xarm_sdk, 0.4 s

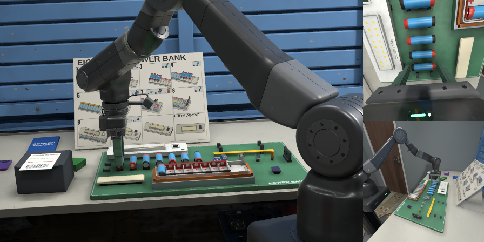R 653 280 45, 0 0 -100, -97 22 0, 73. Camera -613 470 476, 93 -27 -26, -29 -96 -4
arm.set_servo_cartesian([653.2, 279.8, 44.7, -180.0, -0.2, -103.0])
arm.set_gripper_position(563)

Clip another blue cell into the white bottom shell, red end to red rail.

arm.set_servo_cartesian([653.4, 280.1, 40.6, -180.2, -0.1, -103.0])
